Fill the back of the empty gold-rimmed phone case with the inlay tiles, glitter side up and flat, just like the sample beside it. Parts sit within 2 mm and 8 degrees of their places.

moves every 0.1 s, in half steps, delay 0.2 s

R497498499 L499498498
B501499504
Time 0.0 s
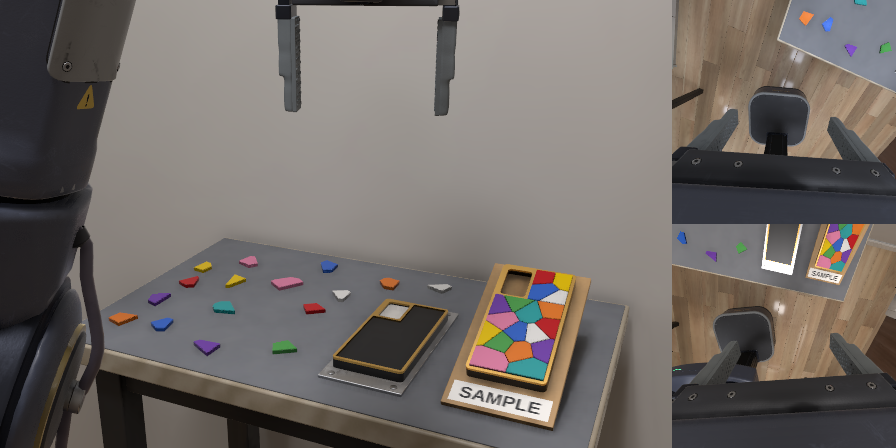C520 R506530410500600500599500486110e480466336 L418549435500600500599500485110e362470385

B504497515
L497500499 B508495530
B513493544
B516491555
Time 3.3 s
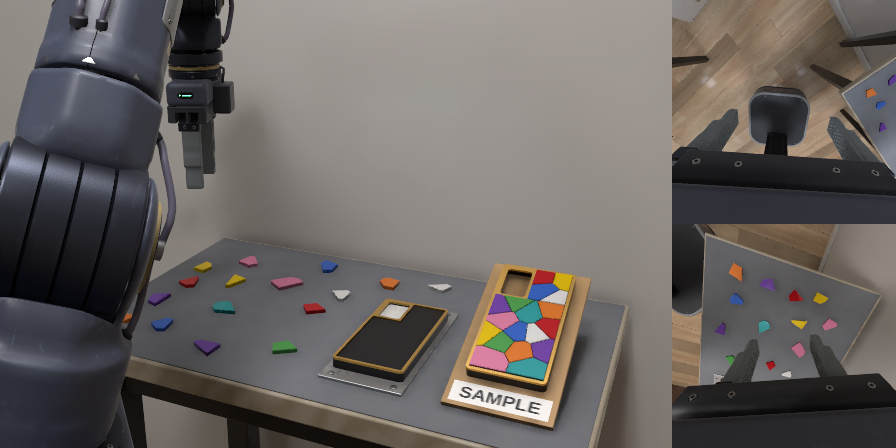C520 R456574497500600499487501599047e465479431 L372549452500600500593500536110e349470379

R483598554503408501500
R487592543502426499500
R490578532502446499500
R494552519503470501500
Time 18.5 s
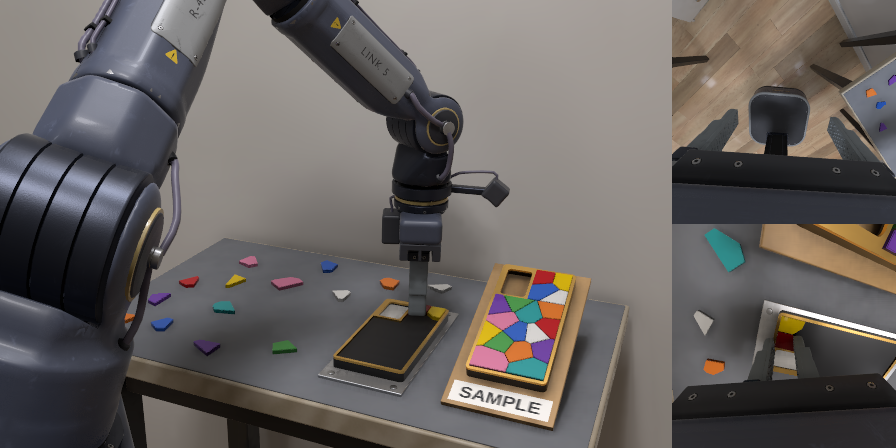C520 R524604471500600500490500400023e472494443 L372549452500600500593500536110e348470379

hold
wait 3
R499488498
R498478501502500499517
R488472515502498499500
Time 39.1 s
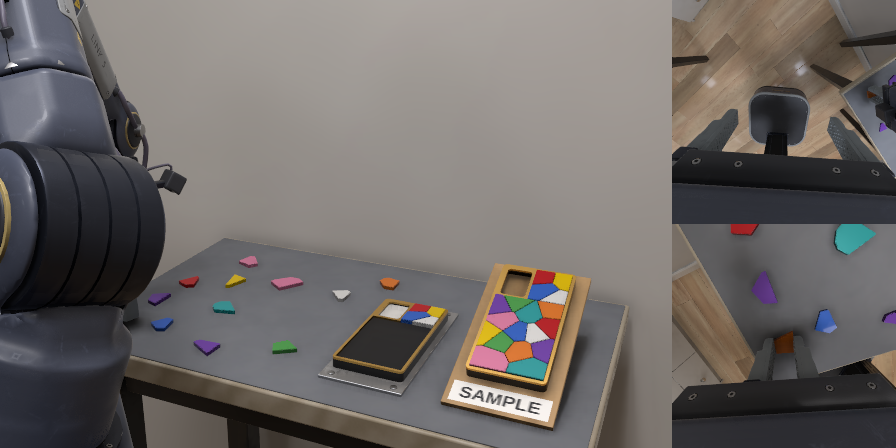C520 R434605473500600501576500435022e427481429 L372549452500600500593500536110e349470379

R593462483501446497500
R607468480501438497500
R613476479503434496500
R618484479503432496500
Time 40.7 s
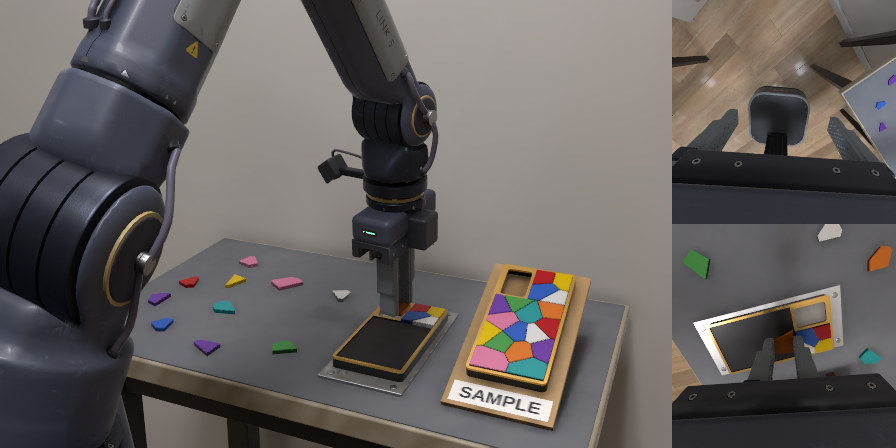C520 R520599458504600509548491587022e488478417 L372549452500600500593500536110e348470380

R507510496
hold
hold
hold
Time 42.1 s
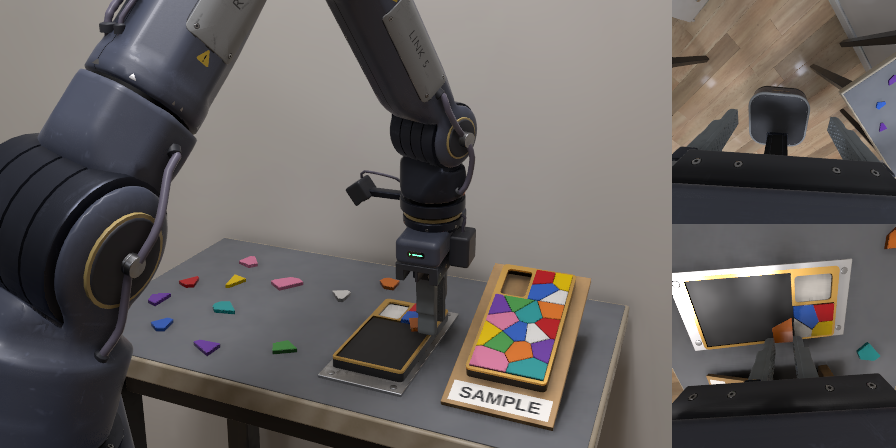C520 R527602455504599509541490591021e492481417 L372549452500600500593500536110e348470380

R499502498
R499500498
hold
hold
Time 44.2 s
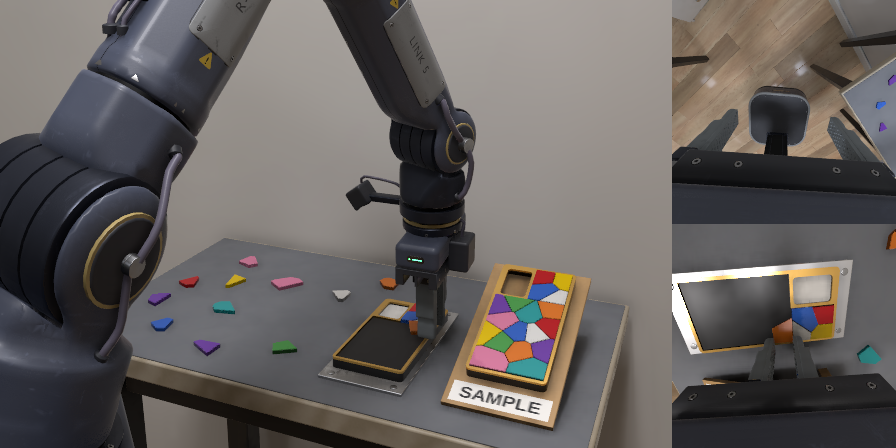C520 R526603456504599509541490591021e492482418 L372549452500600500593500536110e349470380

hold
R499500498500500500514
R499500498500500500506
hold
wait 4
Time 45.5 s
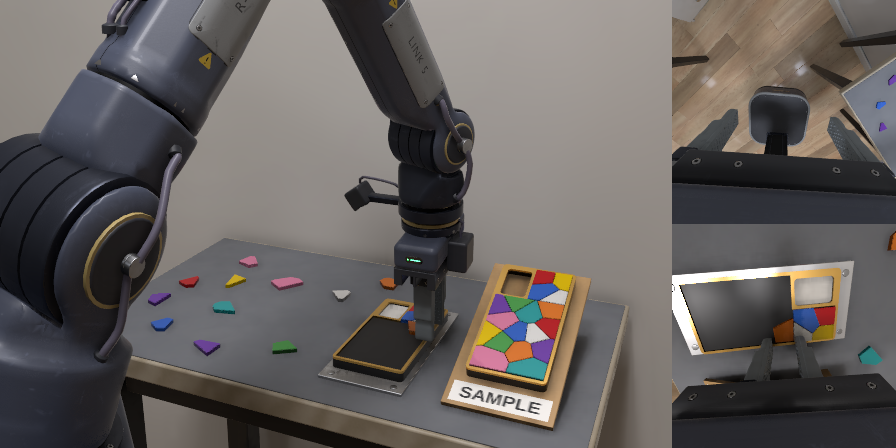C520 R526603456504600509541490591028e492482418 L372549452500600500593500536110e348470380

R484478513504498507500
R475482522505498513500
R479496520505500513500
R486508512505500509500
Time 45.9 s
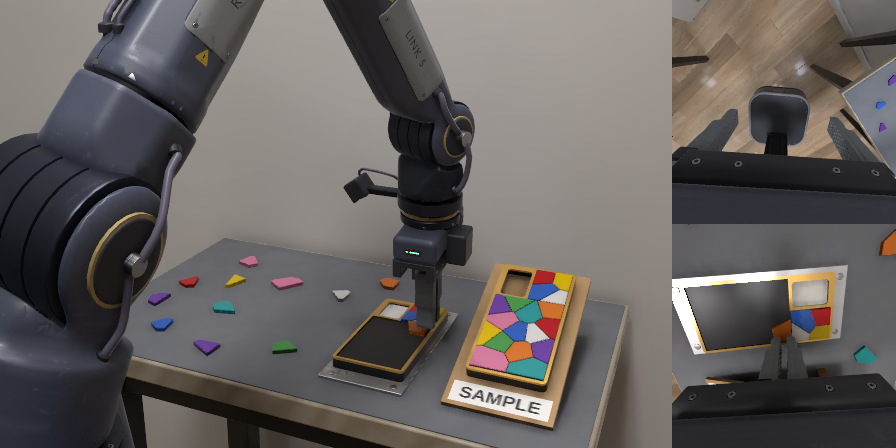C520 R524600458501599511541490591000e491480417 L372549452500600500593500536110e348470380

R492508506
hold
hold
hold
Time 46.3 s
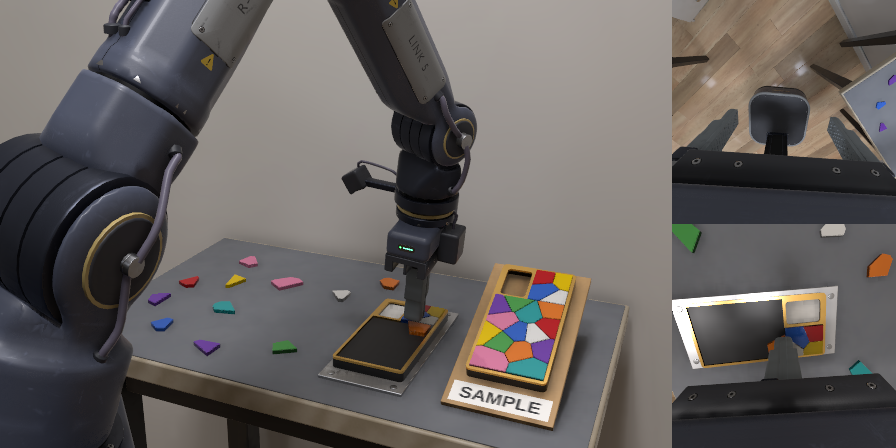C520 R522602461495599513541490591000e492482418 L372549452500600500593500536110e348470380

hold
R499502498
R499506498
R499508498
R498506496
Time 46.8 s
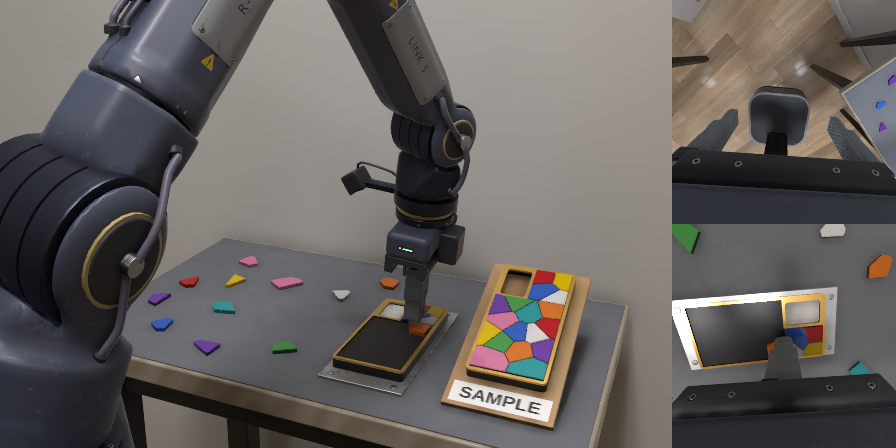C520 R522602461495599513541490591000e493482418 L372549452500600500593500536110e348470380

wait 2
R501502497
hold
R502502495
R502500495
hold
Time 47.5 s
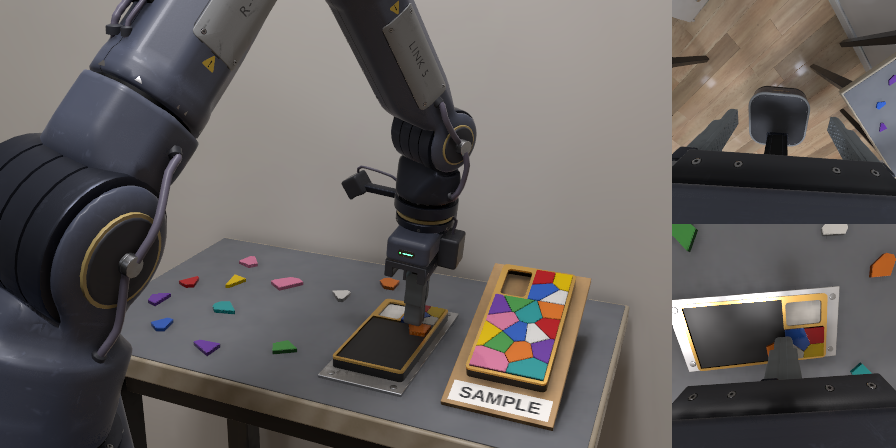C520 R522603461495599513541490591000e493483419 L372549452500600500593500536110e348470380

hold
R501498497
R500494496
R500490496
R498488496
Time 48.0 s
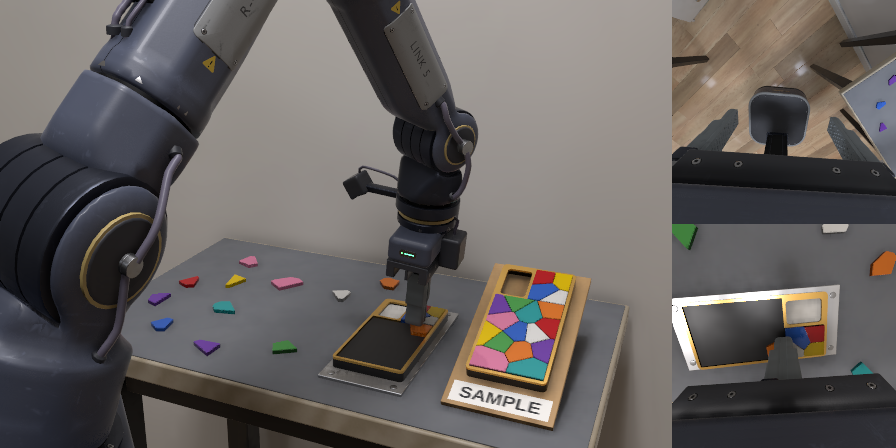C520 R523603460495599513541490591000e493482418 L372549452500600500593500536110e348470380

R499490498
hold
hold
hold
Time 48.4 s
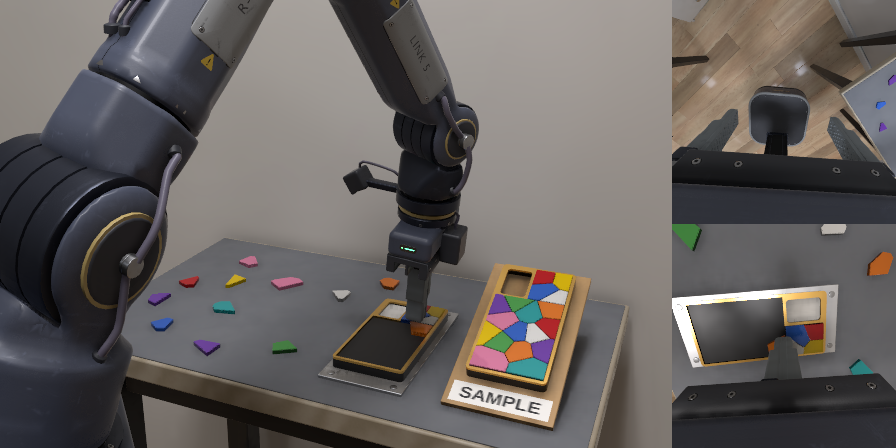C520 R523601460495599513541490591000e493482417 L372549452500600500593500536110e348470380

hold
R492488502500496500534
R480478509499492498500
R456472523498484496500
R431474536498474496500
R410480548497464495500
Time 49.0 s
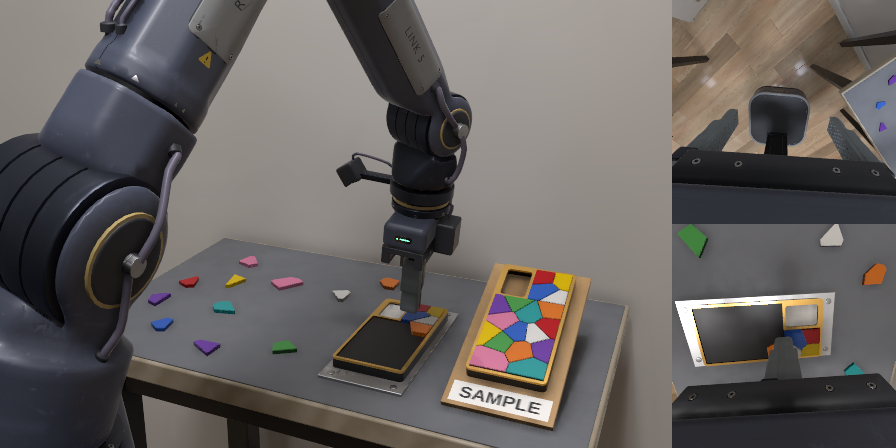C520 R518598463496599512535490593000e490479417 L372549451500600500593500536110e348470380

R397484550497460495500
R394492552497458495500
R393496554497458495500
R393502554497458495500
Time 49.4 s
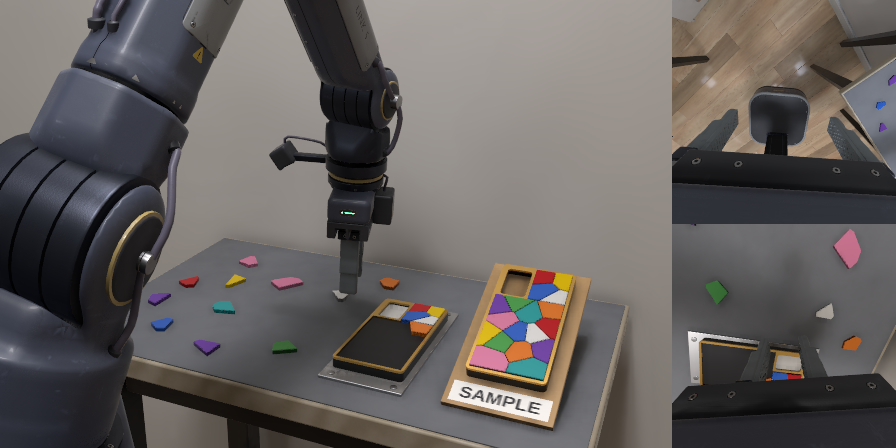C520 R498595473496600509508492599034e483478420 L372549452500600500593500536110e348470380

R392504553495458496500
R395506553495458496500
R392508557495458496500
R390514558496458497500
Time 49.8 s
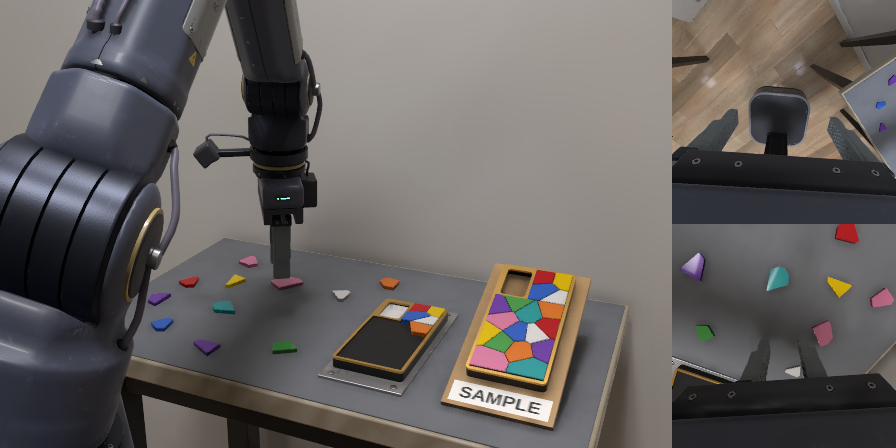C520 R476596485498600504477495597034e475481429 L372549452500600500593500536110e349470379

R397522552496460497500e448538557
R411528545496464497500e451540553
R431528532497472499500e462538543
R457528521500482500500e476530531
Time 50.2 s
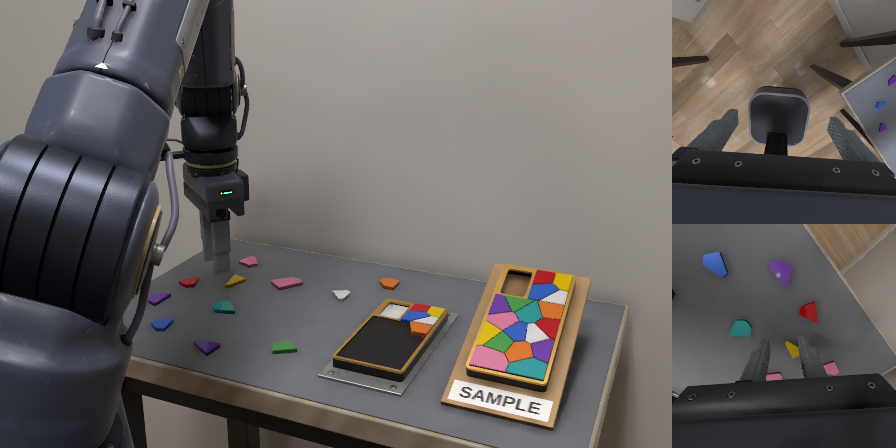C520 R455601497500600501450499587034e465488440 L372549452500600500593500536110e349470379

R480524506500492500500e488520520
R494514501e497512511
hold
hold
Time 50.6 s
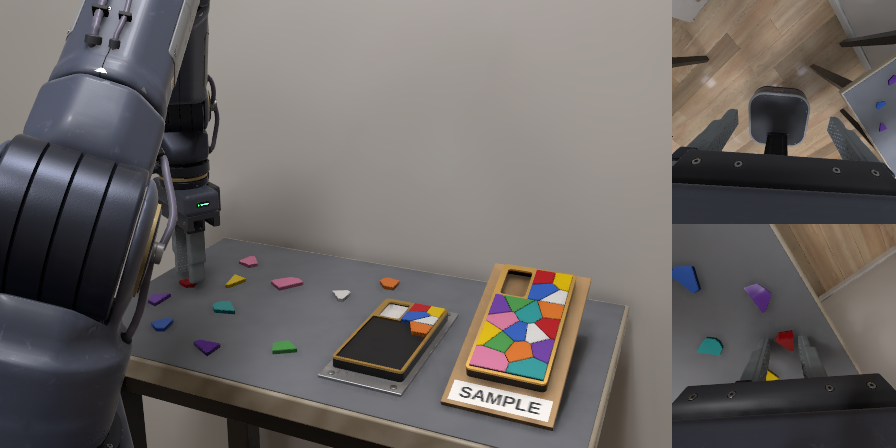C520 R449606500500600500443500582034e462493445 L372549452500600500593500536110e349470379

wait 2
R498500496
R498504496
R500506496
R501506497
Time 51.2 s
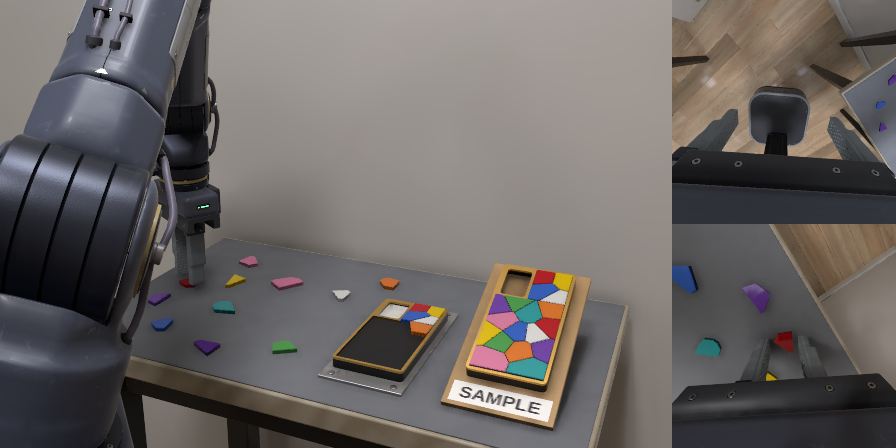C520 R449606500500600500443500582034e462493445 L372549452500600500593500536110e349470379

hold
hold
R499498498500500500483
hold
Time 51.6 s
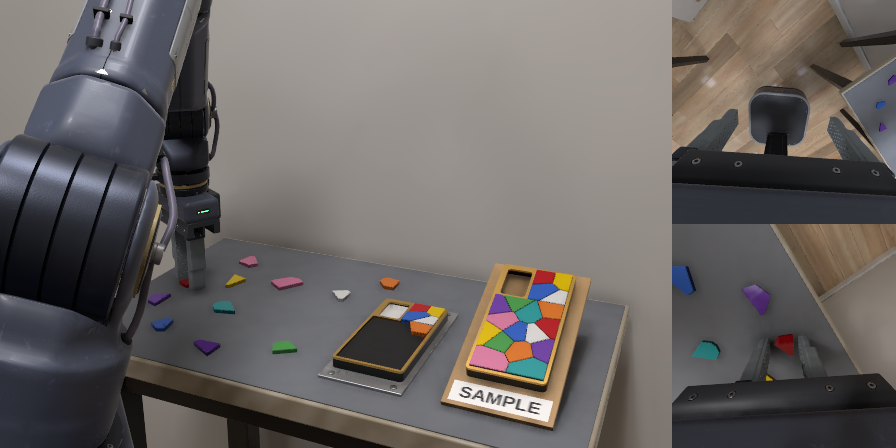C520 R449607500500600500443500582034e462494446 L372549452500600500593500536110e349470379

hold
hold
hold
hold
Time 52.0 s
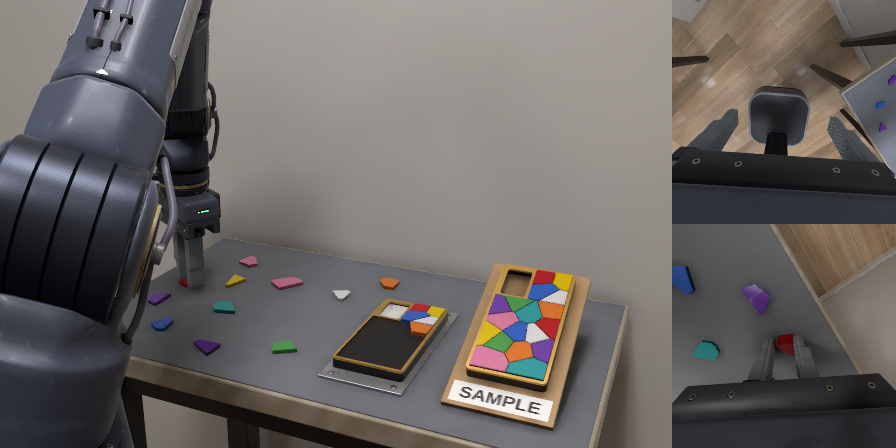C520 R449608500500600500443500582023e462494446 L372549452500600500593500536110e349470379

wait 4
R504486495502504499500
R512472489502512499500
R532462474500534500500
R551462459500556500500
R570466449500576500500
R583472443500586500500
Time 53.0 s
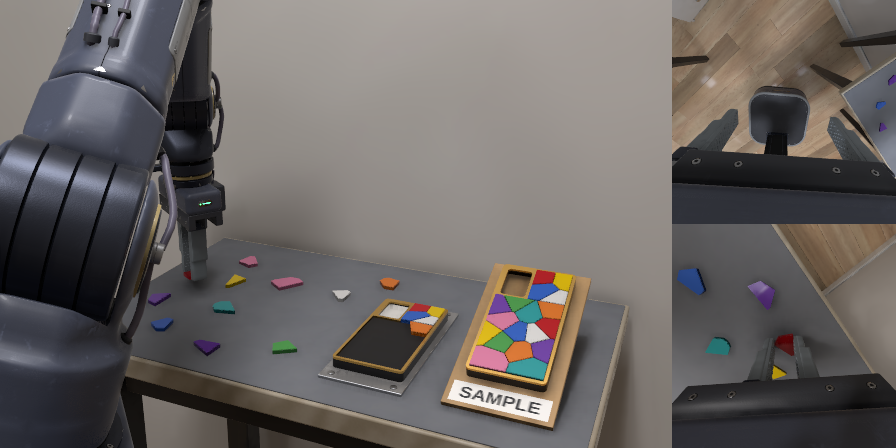C520 R454602496500600500458500591023e464487440 L372549452500600500593500536110e349470379

R588480440500592500500
R588486440498592501500
R586492441498590501500
R590494439500594500500
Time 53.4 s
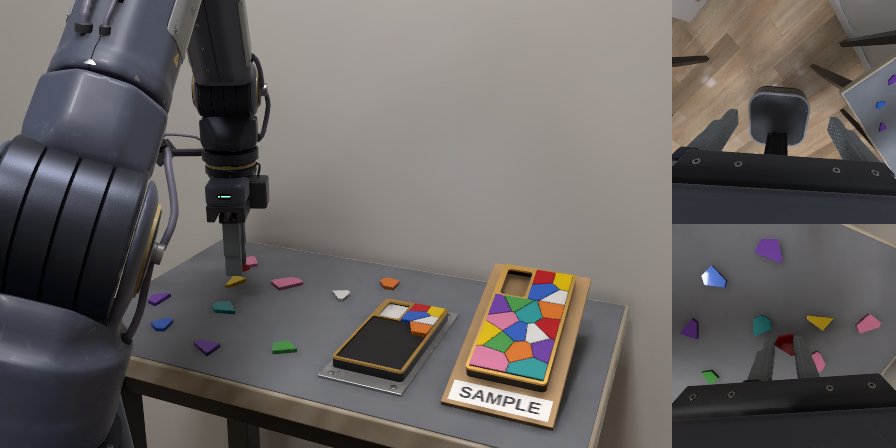C520 R471597485500600501520499598023e469480431 L372549451500600500593500536110e349470379

R590496439500594500500
R587496438500592500500
R585498439500592500500e510494485
R587500438500592500500
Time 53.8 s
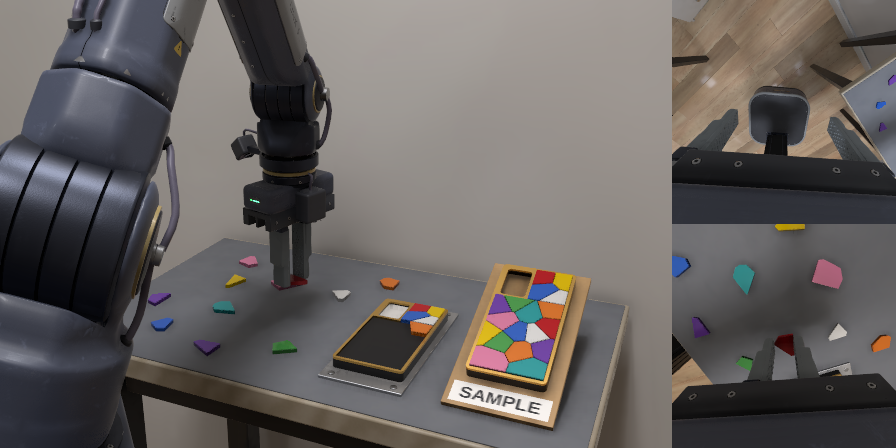C520 R490596472499600501577500563023e474477425 L372549452500600500593500536110e349470379

R587506438500592500500
R585510439500590500500
R573514446500580500500
R562518454499566498500
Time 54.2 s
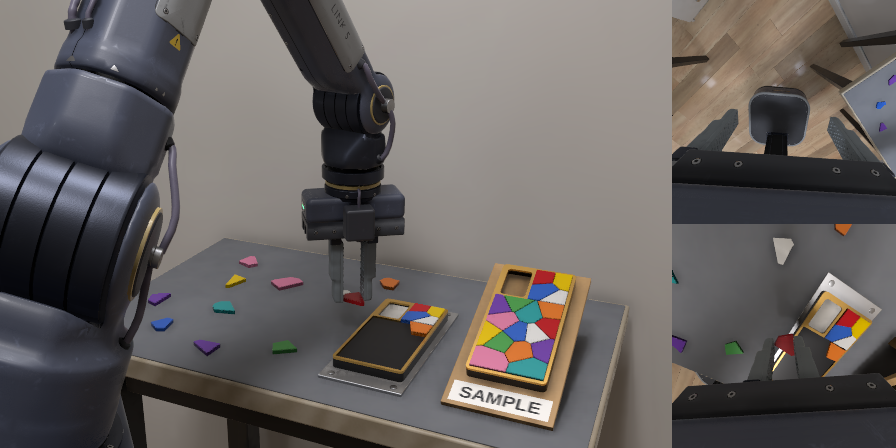C520 R509597460500600501600500501023e477478423 L372549452500600500593500536110e348470379

R542520469499544498500
R521518484500522500500
R508510494500508500500
hold
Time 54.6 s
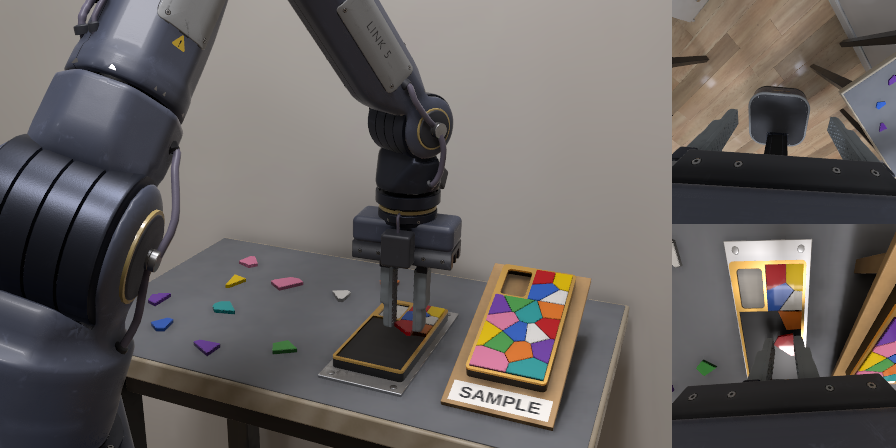C520 R520601452500600501592500460023e481481426 L372549452500600500593500536110e348470379

hold
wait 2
R500500500
R501500502
R499504503
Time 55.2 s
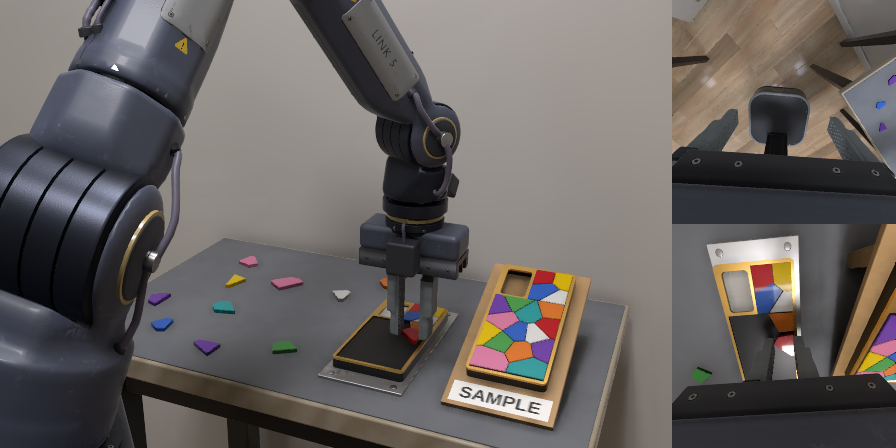C520 R521602451500600500591500459023e481481427 L372549452500600500593500536110e348470379

R498506501
R499504498
R501500497
R503498496
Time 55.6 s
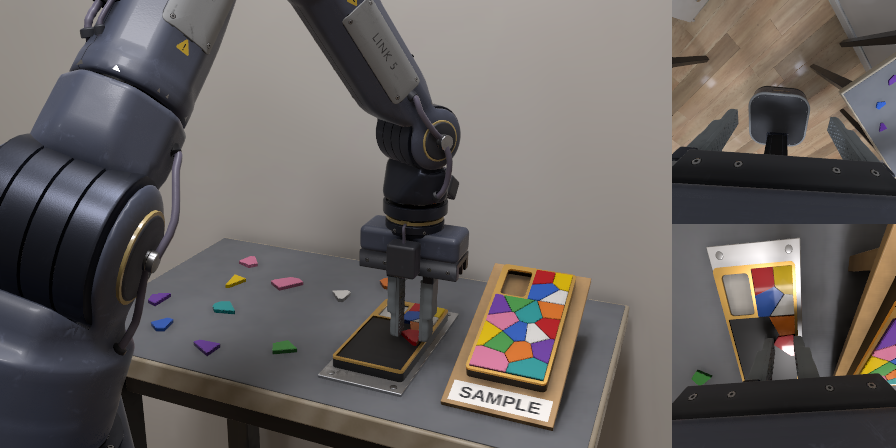C520 R521604452500600500591500459023e481482428 L372549452500600500593500536110e348470379

R504498498
hold
hold
hold
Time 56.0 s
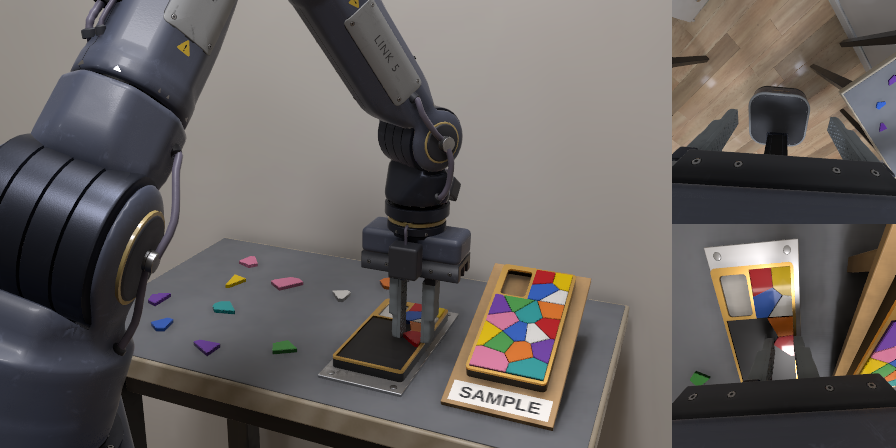C520 R521604452500600500591500459023e482482428 L372549452500600500593500536110e348470379

hold
hold
R499498498500502500514
R499498498500502500505
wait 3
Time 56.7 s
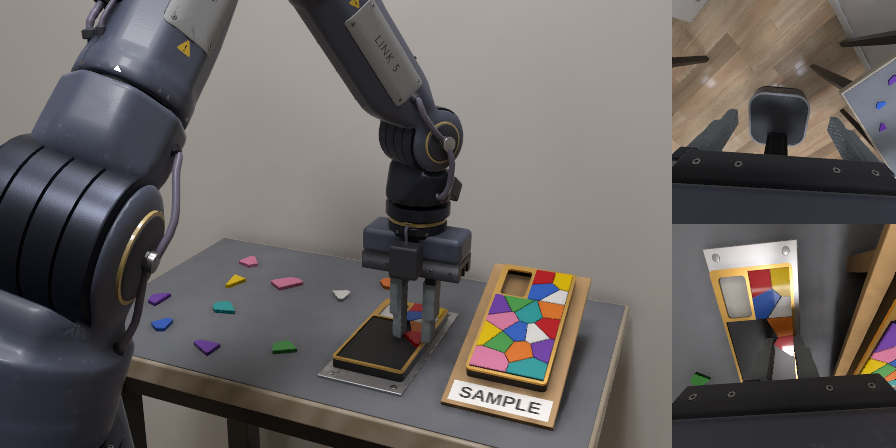C520 R521604452500600500591500458025e482483428 L372549452500600500593500536110e348470379

hold
hold
hold
hold
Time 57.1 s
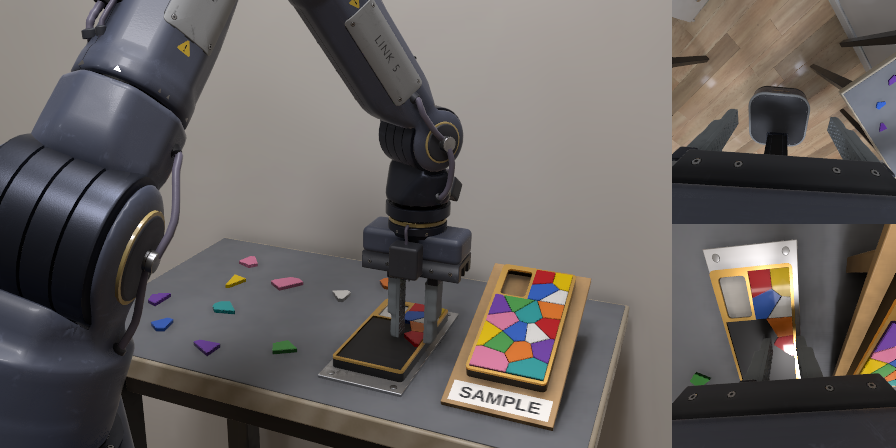C520 R521604452500600500591500458028e482483428 L372549452500600500593500536110e348470379

hold
R499490498
R497480499500500500504
R480472506
R457470513
R425472526
R404478537
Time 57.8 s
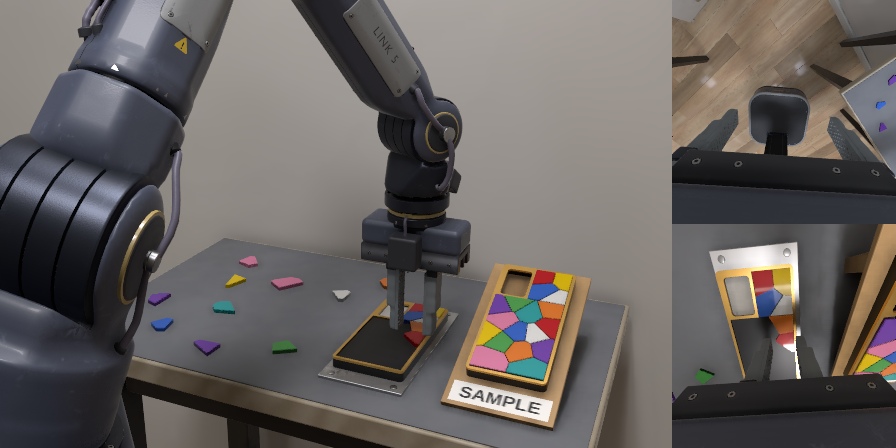C520 R519600454500600500591500458028e478479425 L372549452500600500593500536110e348470379

R391486546
R394492547e441492513
R388496545e436496516
R389498543500502500500
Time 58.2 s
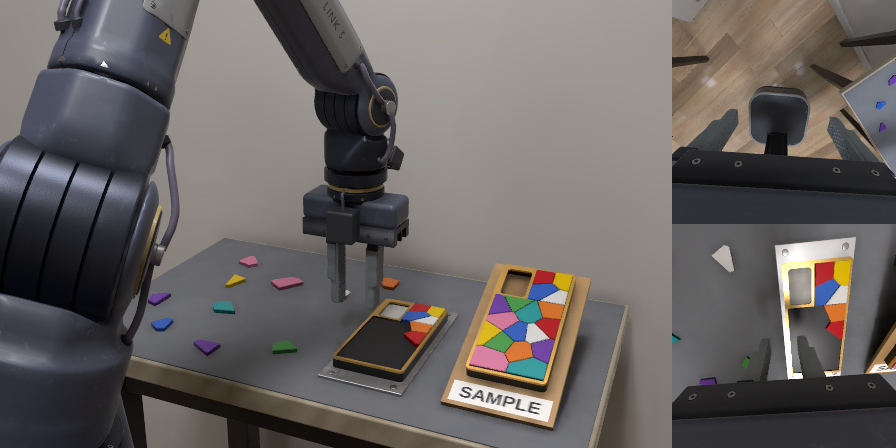C520 R499596462500600500591500458032e467476425 L372549452500600500593500536110e349470380

R387500544
R394500543
R396504543
R393510545501502502500
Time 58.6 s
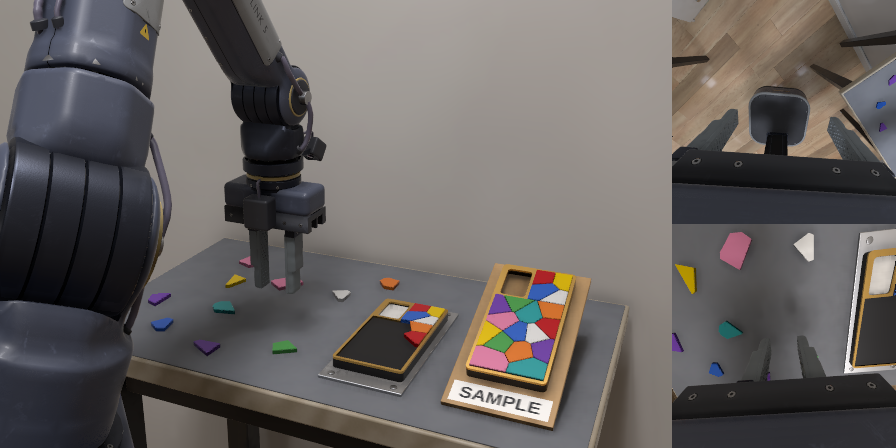C520 R476596472501600500590499457032e454476429 L372549452500600500593500536110e349470379

R390518545
R393522538
R409526532
R426528528
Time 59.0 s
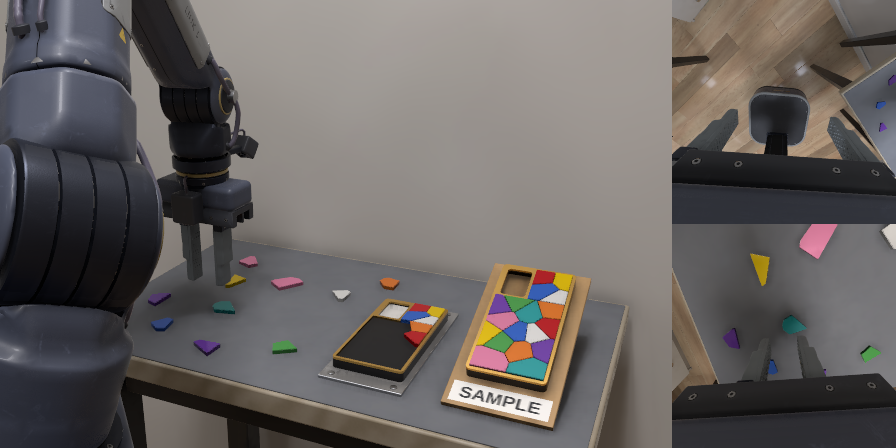C520 R454599482500600500590500456032e440481433 L372549452500600500593500536110e349470379

R455526517
R480522509
R494512501
hold
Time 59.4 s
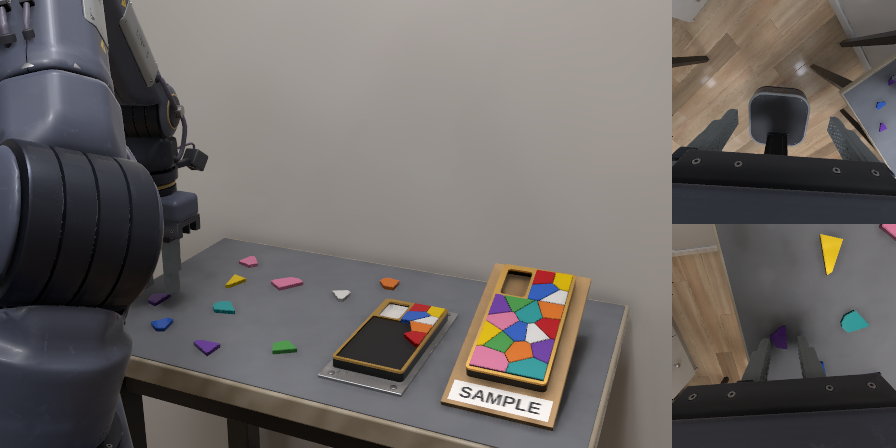C520 R441605487500600500590500456032e433487438 L372549452500600500593500536110e349470379

hold
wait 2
R500500500
R501504502500502500500
R500506500
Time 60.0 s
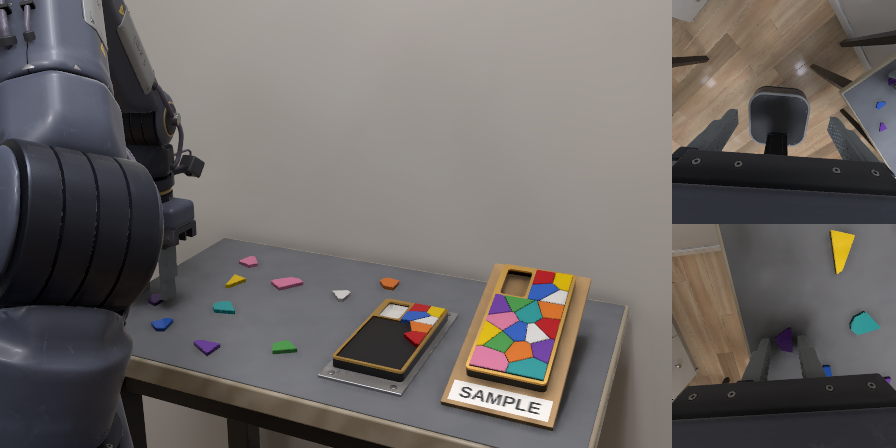C520 R440606487500600500590500456032e433487438 L372549451500600500593500536110e348470379

R500504500
hold
hold
R499498498502500499483
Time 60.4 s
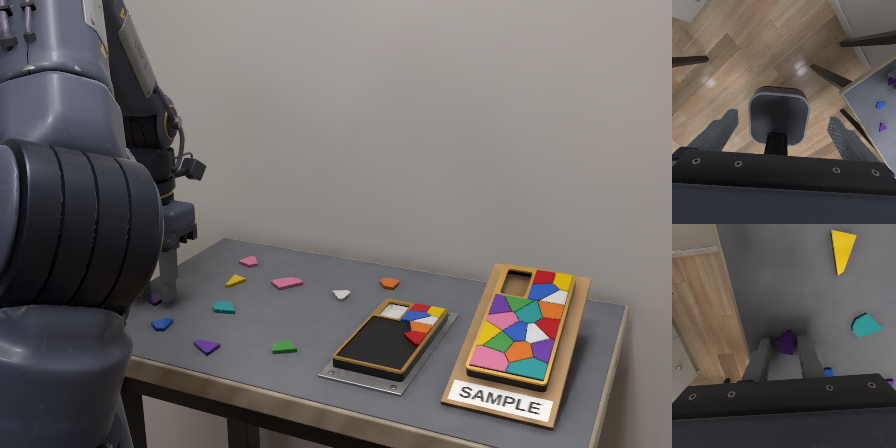C520 R440607488500600500589500455032e433488439 L372549452500600500593500536110e349470379

hold
hold
hold
hold
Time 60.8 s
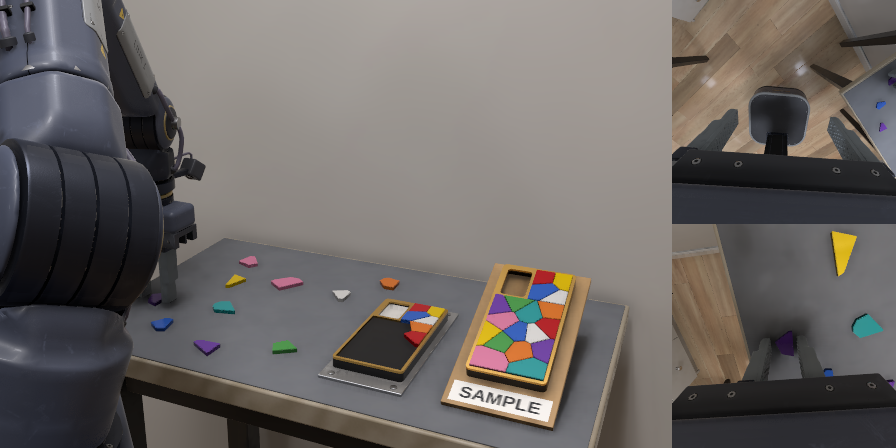C520 R440607488500600501589500455021e433488439 L372549451500600500593500536110e349470379

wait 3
R506486494
R515472490
R538462478
R560462464500498500500
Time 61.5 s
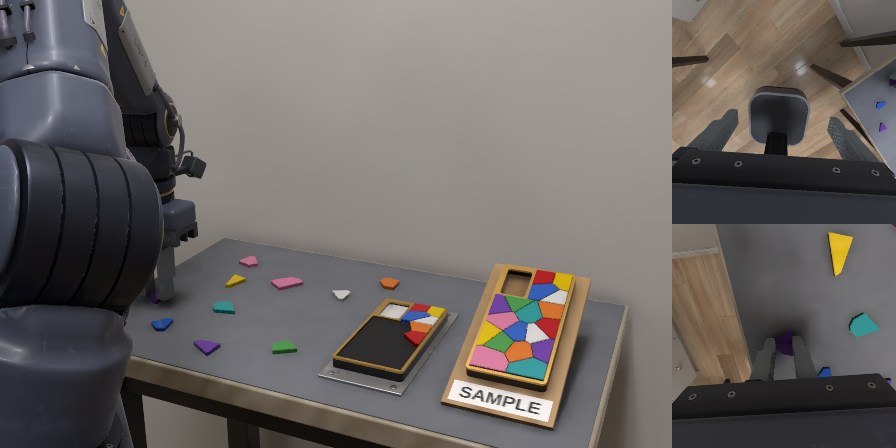C520 R442605487500600501590500455020e434486437 L372549452500600500593500536110e349470379

R587464450
R605468442
R613476436e565470468
R614484433
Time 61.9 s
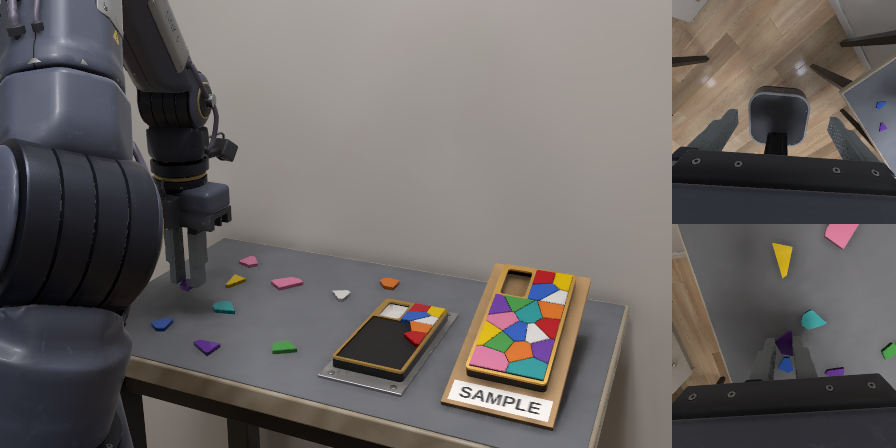C520 R458598478500600501590501456020e446478430 L372549451500600500593500536110e349470379

R612492434499498498500
R611496437
R613498436
R611500437
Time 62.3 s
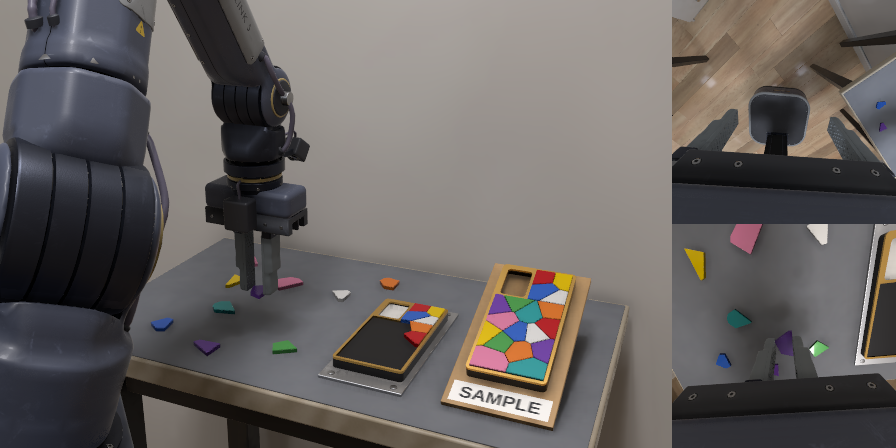C520 R482596464500600501590500457020e460474424 L372549452500600500593500536110e348470379

R610504438500498500500
R604508440
R595514445
R579520452
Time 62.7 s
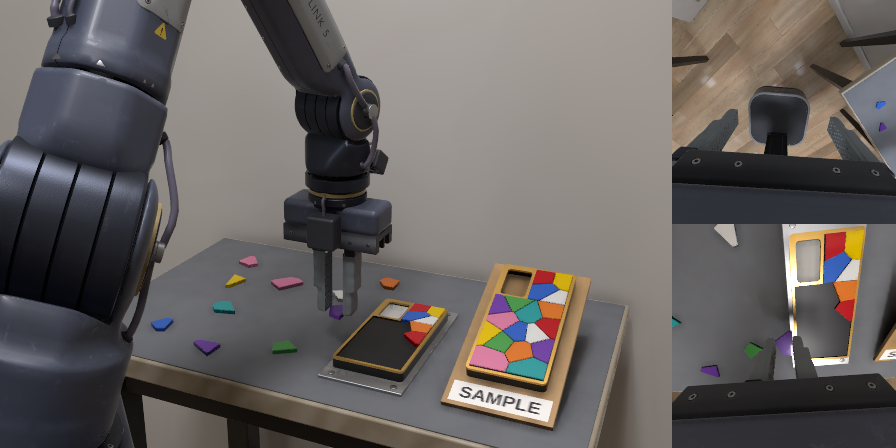C520 R505597451500600501591501458020e473474420 L372549452500600500593500536110e349470380

R551522468
R527520483
R508512494
hold
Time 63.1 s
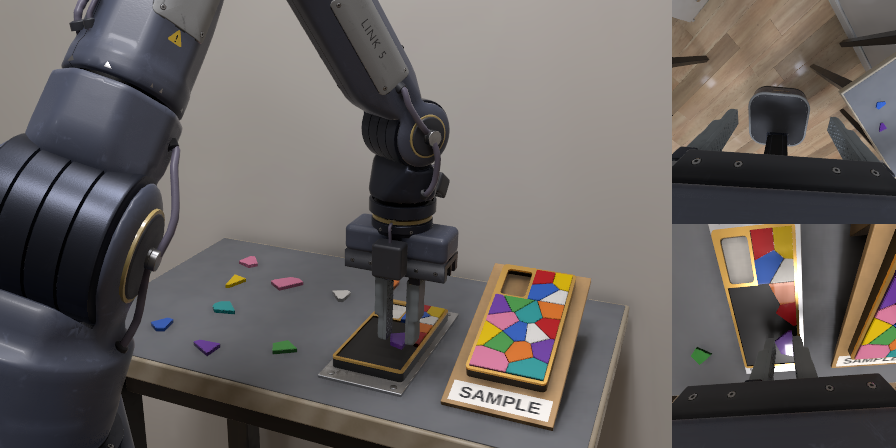C520 R517601444500600501591500458020e481478422 L372549452500600500593500536110e348470380

hold
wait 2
R501500497
R501502497
R499504498
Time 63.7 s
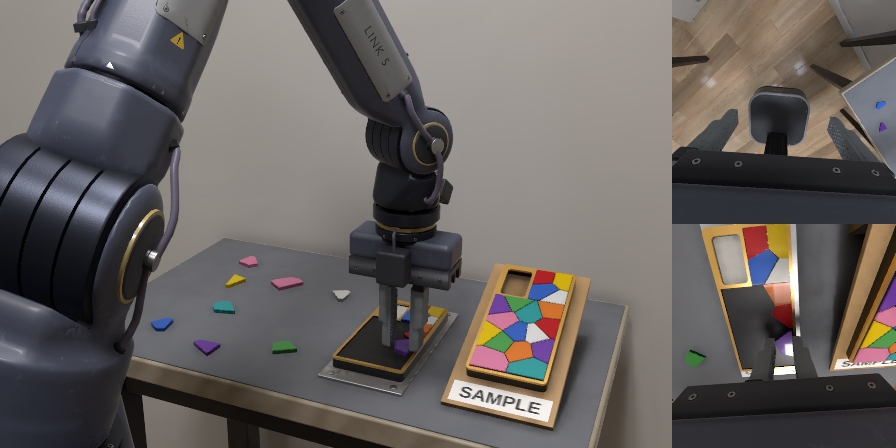C520 R518602444500600501591500458020e481478422 L372549452500600500593500536110e348470380

R499506498
hold
R501502497
hold
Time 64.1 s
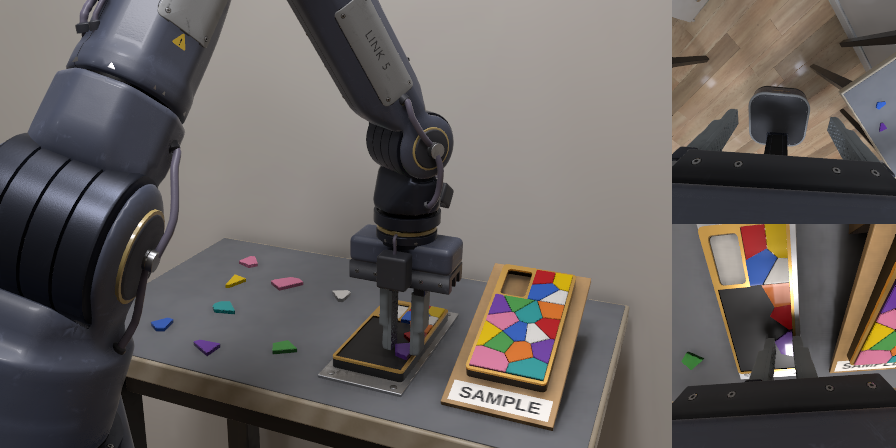C520 R518604444500600501591500458020e482479423 L372549452500600500593500536110e348470380

R501498497
hold
R501498497
hold
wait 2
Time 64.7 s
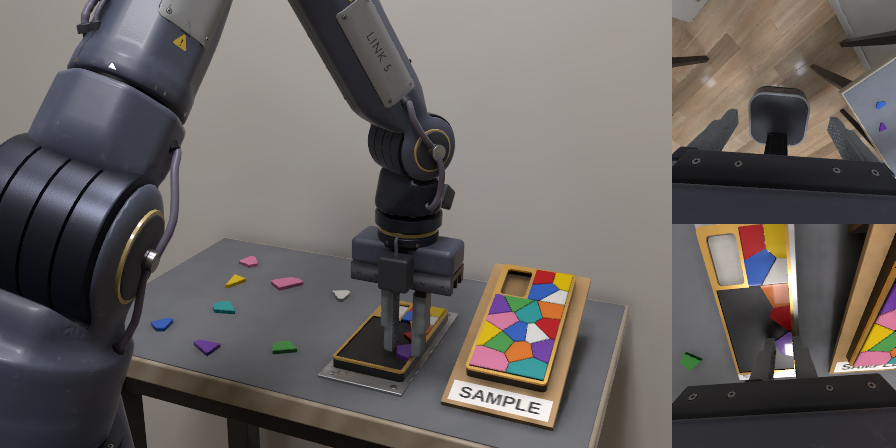C520 R518604444500600501591500458020e482479423 L372549452500600500593500536110e348470380

R499498498502500499514
R499498498502500499507
hold
hold
hold
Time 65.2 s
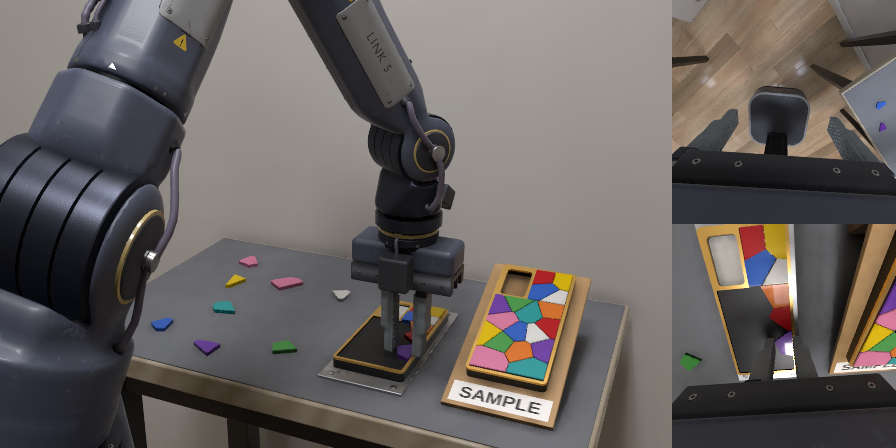C520 R518604444500600501591500458027e482479423 L372549452500600500593500536110e348470380

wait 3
R501488497
R502480499499500498473
R507476510502500495500
R517478523504500491500
R528488535506500486500
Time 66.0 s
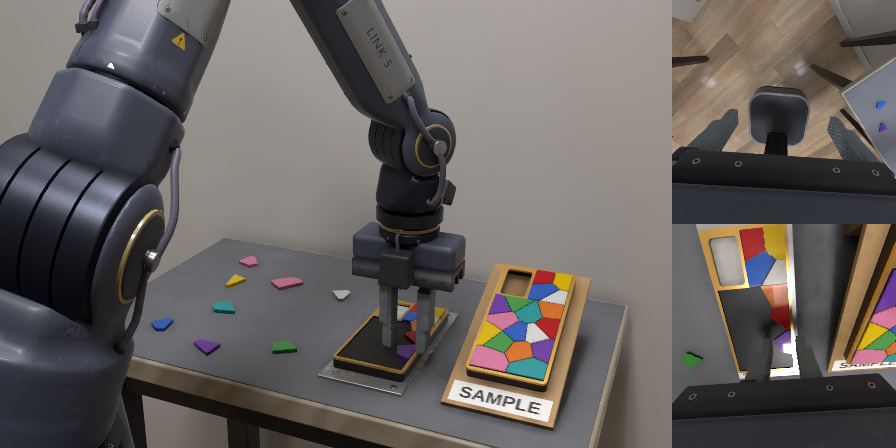C520 R519601444501600501591499458027e480478422 L372549452500600500593500536110e348470380

R531500538505500484500
R523508526502500487500
R511512512503500492500
R504508503
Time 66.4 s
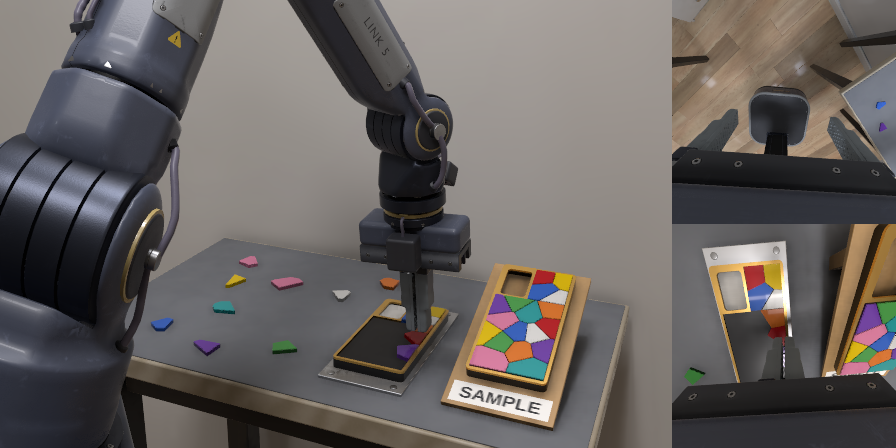C520 R524600452511599504590492458000e479479425 L372549452500600500593500536110e348470380

hold
hold
hold
hold
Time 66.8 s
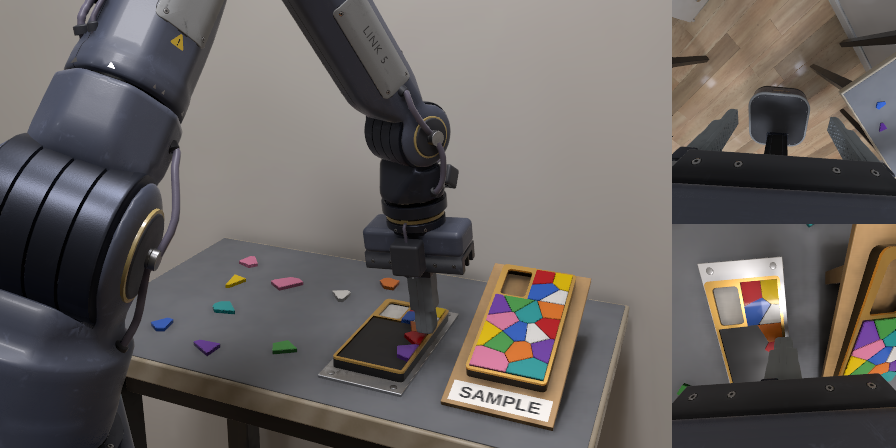C520 R525602453513599505590490458000e479480426 L372549452500600500593500536110e348470379

R497502499
R497506499
R499508498
R498506496
hold
R498502496
